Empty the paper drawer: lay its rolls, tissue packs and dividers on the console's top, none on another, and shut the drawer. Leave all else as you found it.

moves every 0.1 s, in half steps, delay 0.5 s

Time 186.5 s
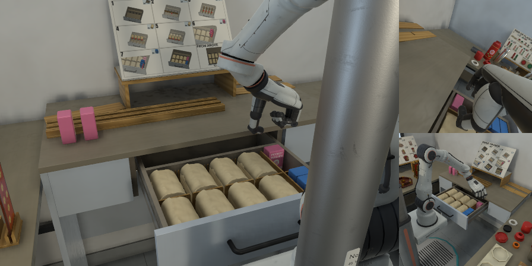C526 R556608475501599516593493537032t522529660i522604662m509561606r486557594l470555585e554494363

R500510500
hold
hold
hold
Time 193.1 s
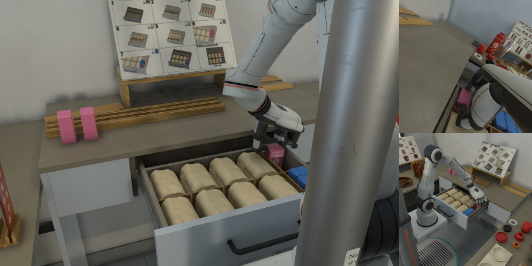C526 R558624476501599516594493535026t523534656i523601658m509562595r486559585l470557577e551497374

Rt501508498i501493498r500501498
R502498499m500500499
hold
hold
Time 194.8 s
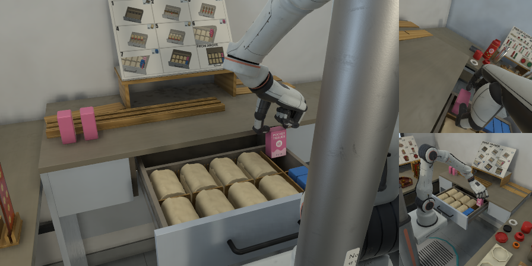C526 R559607476501599516593493535026t524534655i524600657m509564589r486561580l469559572e554494364

R467452498498482501500
R449466501500478500500
R432478501500472500500
R417490503501468502500
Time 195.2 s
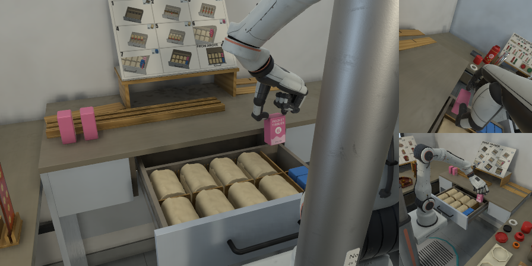C526 R556596476500599516591493542026t524534655i524600657m509564589r486561580l469559572e556493357

R411496503501466502500
R409500504501464502500
R409500504501464502500
R411502503499466503500
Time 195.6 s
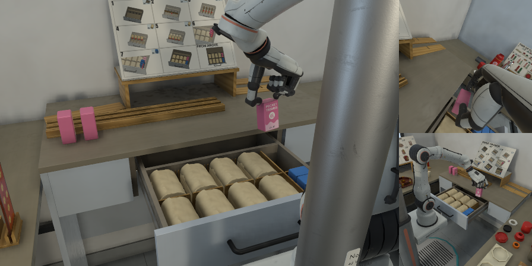C526 R549585476498599516584493554026t524534655i524600657m509564589r486561580l469559572e558493351

R410502501499466503500
R408502502500464504500t499507498
R409498504501464504500
R409498504501464504500
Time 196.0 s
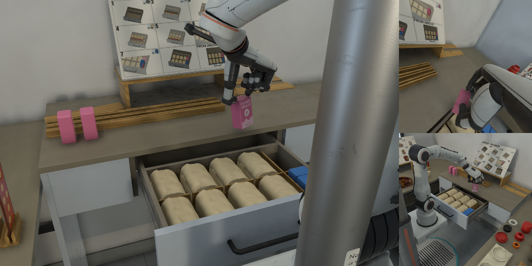C526 R529584477495599515568493573026t524534655i524600657m509564589r486561580l469559572e557493351

R410498501500466504500
R408496502500464504500
R407498504501464502500
R408498506501464502500
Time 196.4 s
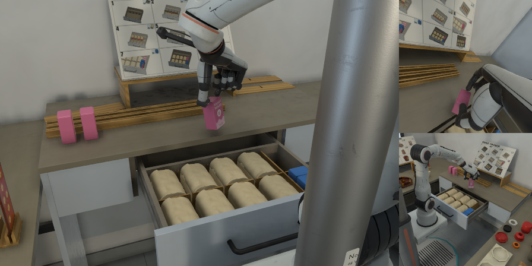C526 R509585477491599512546493588026t524534655i524600657m509564589r486561580l469559572e555493353

R408498506500466504500
R408498506500466504500
R408500506501466504500
R412500505501468504500
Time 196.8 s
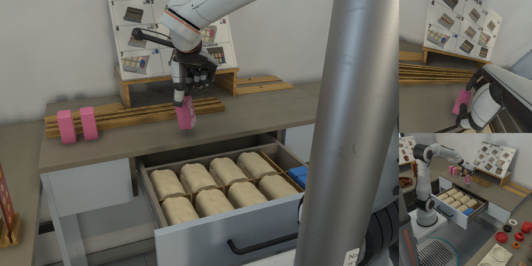C526 R488584477488599509521494598026t523534655i524600657m509564589r486561580l469559572e552493358

R417500503500470504500
R430502502500478504500
R441506502501484504500
R449510501501488504500
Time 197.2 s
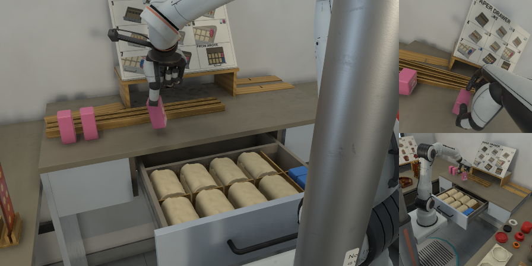C526 R467584479487599505495494600026t523534655i524600657m509564589r486561580l469559572e545495365

R454512499501492504500
R462510498501496504500
R469506497499496503500
R478500498499496503500
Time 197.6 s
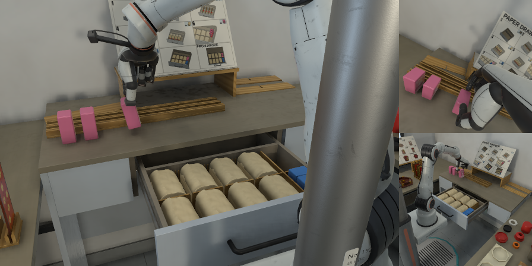C526 R448585479486599502474495596026t523534655i524600657m509564589r486561580l469559572e538498372

R487500501501498502500
hold
hold
R502496499501500502500
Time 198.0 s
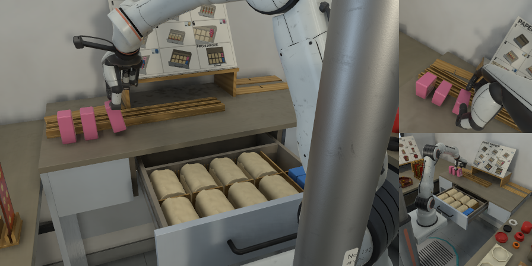C526 R438588479485599501467494594026t523534655i524600657m509564589r486561580l469559572e533501376

hold
R504498499499500503500
R506502498497500508500
R506504498493500514500
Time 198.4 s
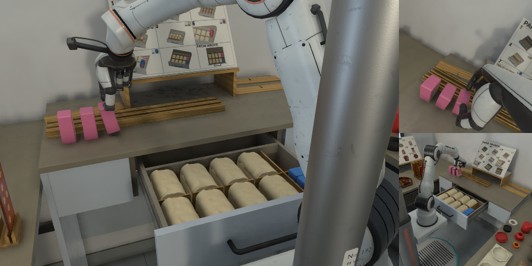C526 R434588479484599501465494594026t523534655i524600657m509564589r486561580l469559572e531502377

R508504499491500516500
R508502499492500518500
R506500500
hold
hold
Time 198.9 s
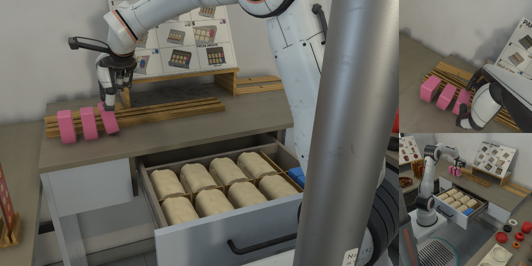C526 R434588479482598500465494594026t523534655i524600657m509564589r486561580l469559572e531502377

hold
Rt502507498
hold
R504498499
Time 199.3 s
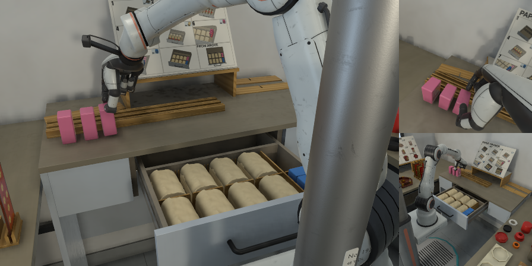C526 R434589479471596495466495594026t523534655i524600657m509564589r486561580l469559572e534501378

R506496498
hold
hold
hold
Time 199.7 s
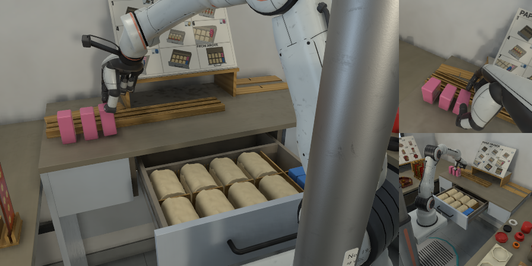C526 R434589479471596494466495594026t523534655i524600657m509564589r486561580l469559572e533501378

hold
R502500499
R501504497
R501506497
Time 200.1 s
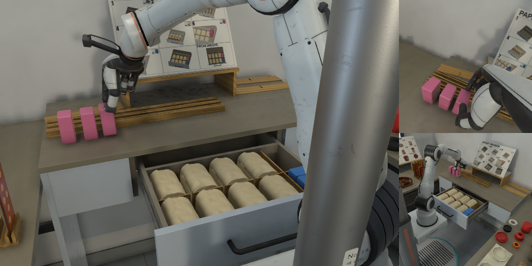C526 R434589479471596495466495594026t524534656i524600657m509564589r486561580l469559572e534501377

R503506497
R504506499
R502496499
hold
hold
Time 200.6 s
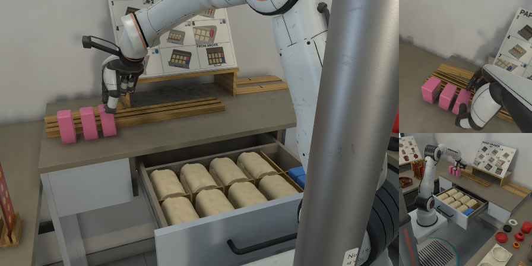C526 R434590479471596494466495594026t524534656i524600657m509564589r486561580l469559572e534501378

R504498499t499507498
hold
hold
R503496497t500505498i501494498
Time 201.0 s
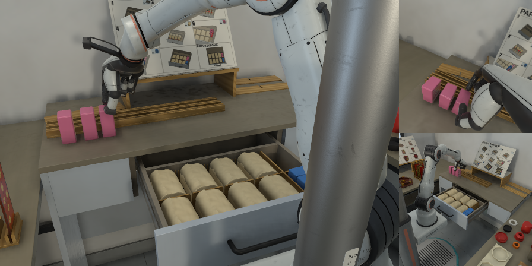C526 R434590479471596494466495594026t524534655i524600657m509564589r486561580l469559572e533501378

R504494499t500502499i500498499
R504488499t500499500i500501500
R504484499t500498500i500502500
R503480497t500497500i500503500
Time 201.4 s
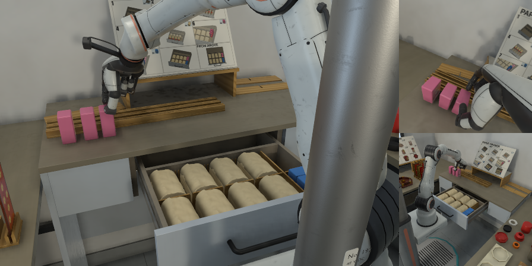C526 R434591479471596494466495594026t524534655i524600657m509564589r486561580l469559572e533501378

R503476497t499495505i499505505m500499505r500499502l501498503
R504462499t496495509i498506509m500499508r500499505l500499505
R504452500t496497507i498503508m500500508r500496507l501496505
R504464500m500500508r500498508l501498507
